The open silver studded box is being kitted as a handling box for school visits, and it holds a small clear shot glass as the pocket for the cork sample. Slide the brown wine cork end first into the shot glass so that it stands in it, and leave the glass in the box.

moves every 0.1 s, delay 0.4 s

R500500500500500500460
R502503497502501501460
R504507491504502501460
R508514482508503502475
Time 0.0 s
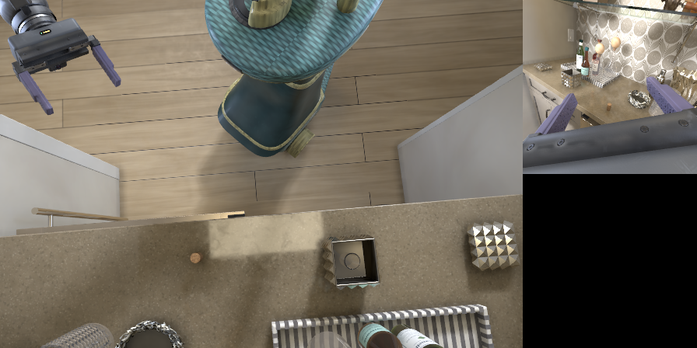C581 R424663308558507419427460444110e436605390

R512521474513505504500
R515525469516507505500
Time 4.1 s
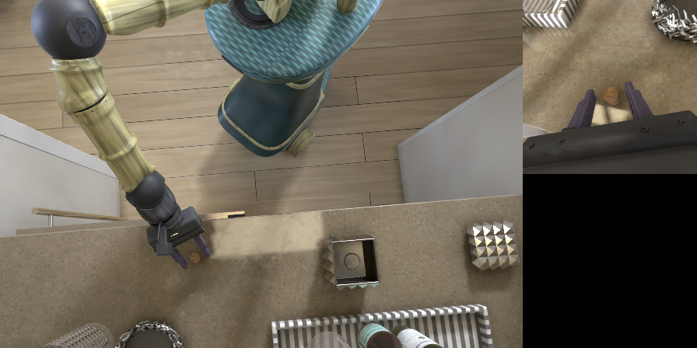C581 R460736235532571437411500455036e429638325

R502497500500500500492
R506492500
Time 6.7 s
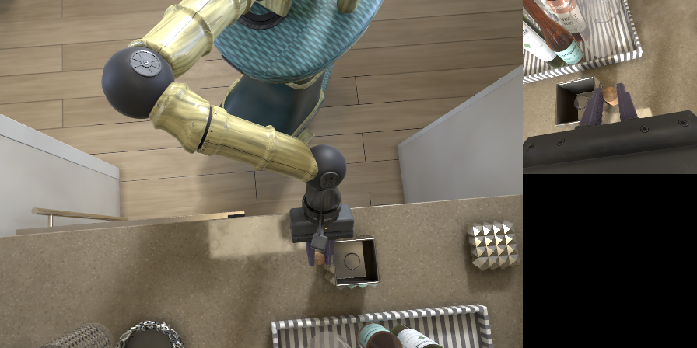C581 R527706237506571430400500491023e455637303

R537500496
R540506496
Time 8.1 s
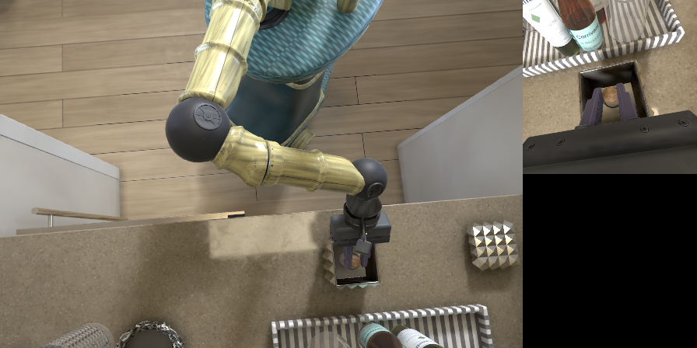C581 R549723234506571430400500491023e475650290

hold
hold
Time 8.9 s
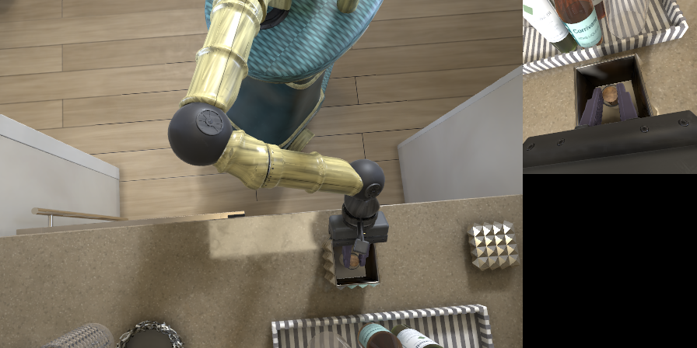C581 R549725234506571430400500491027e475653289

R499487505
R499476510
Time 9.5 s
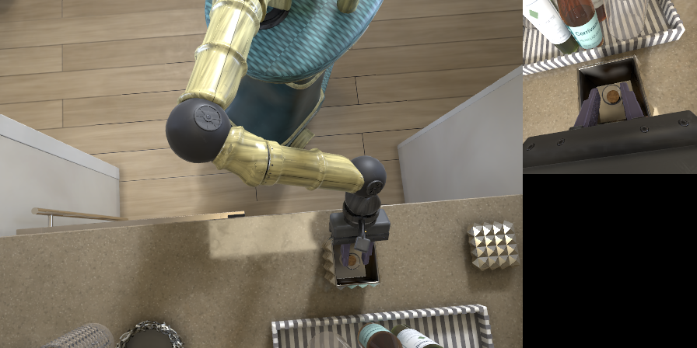C581 R549722236506571430400500491033e475651290

R497475531491500499500
R498483523493501499500
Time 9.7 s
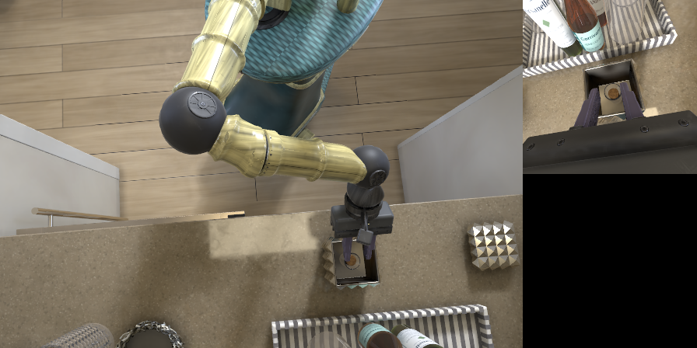C581 R548714240507570429400500491033e474645292

R499489515496501500500
R500495507498500500500
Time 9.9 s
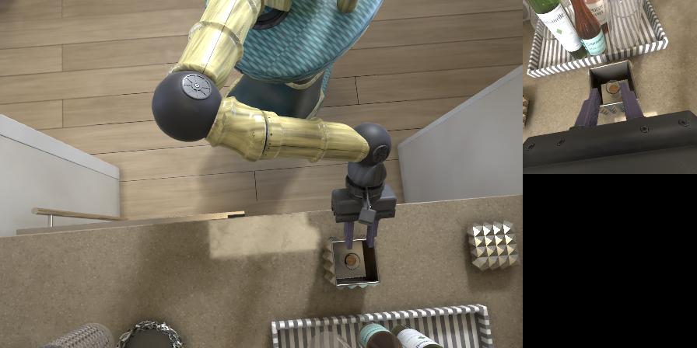C581 R548706247507565424400500491033e473639295

R500498502
hold
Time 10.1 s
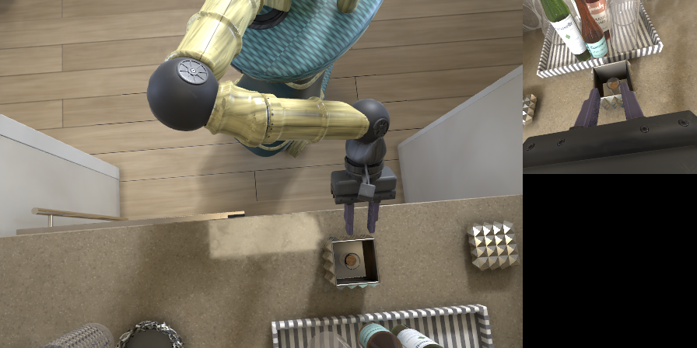C581 R547701253507560420400500491033e472634298

hold
hold
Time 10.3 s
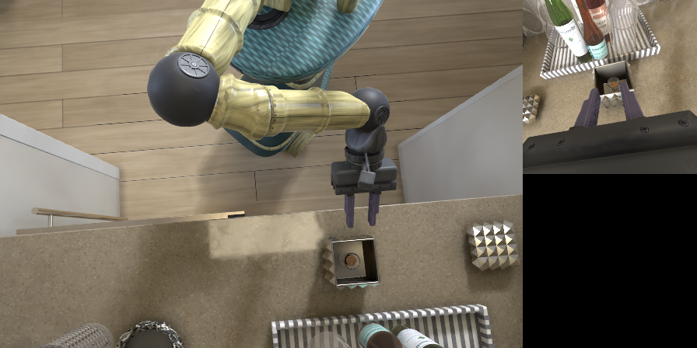C581 R547699256507557418400500491033e473632299

hold
hold
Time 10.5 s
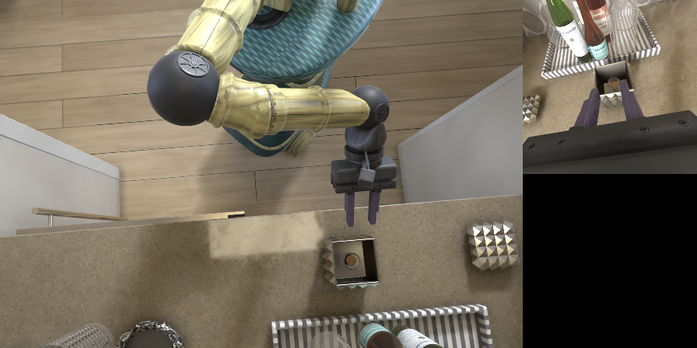C581 R547699256507557418400500491033e473632299

hold
hold
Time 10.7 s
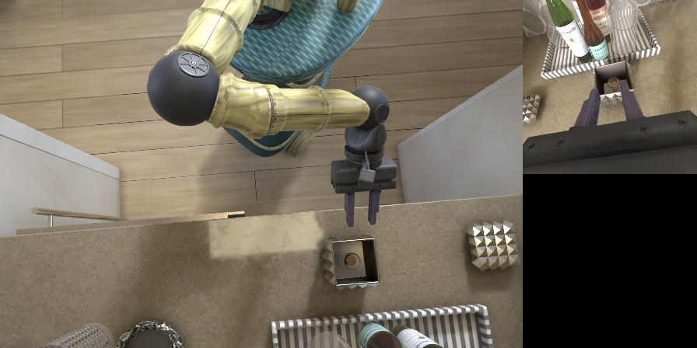C581 R547699256507557418400500491033e473632299

hold
hold
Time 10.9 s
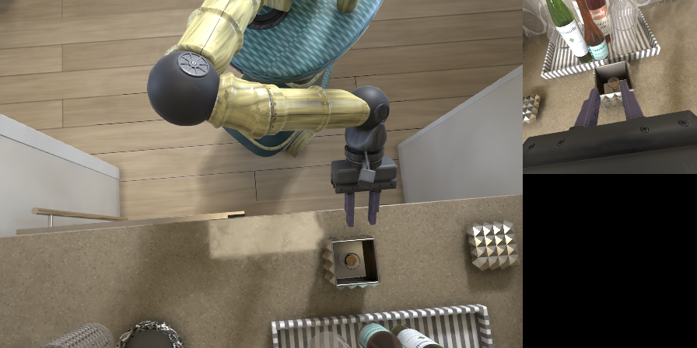C581 R547699256507557418400500491033e473632299

hold
hold
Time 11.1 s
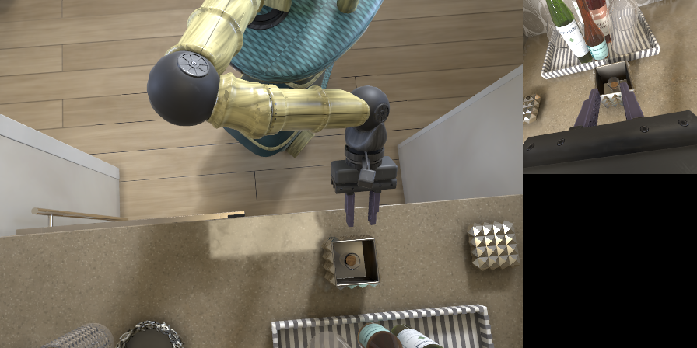C581 R547699256507557418400500491033e473632299

done
